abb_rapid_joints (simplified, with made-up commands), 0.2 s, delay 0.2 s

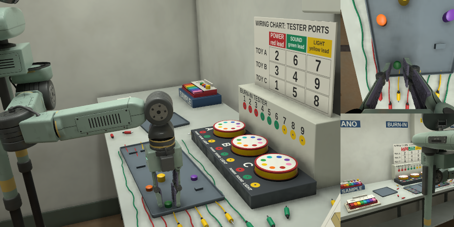R joints 96 90 -85 84 -90 95 -103, 563 -475 29, 0 0 -100, 100 0 0, 29. Torso joints 618. Base. Camera 420 -1267 522, 20 93 -31, 97 -24 -9
MoveAbsJ [96.3,90.3,-84.7,83.5,-90.3,95.5,-102.8], v10, fine, tool0;
g_MoveTo 29.1;
Set_torso [617.6];
Set_base [0.0,0.0,0.0];

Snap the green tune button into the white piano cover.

MoveAbsJ [96.3,90.2,-84.9,83.6,-90.5,95.3,-102.8], v10, fine, tool0;
g_MoveTo 10.2;
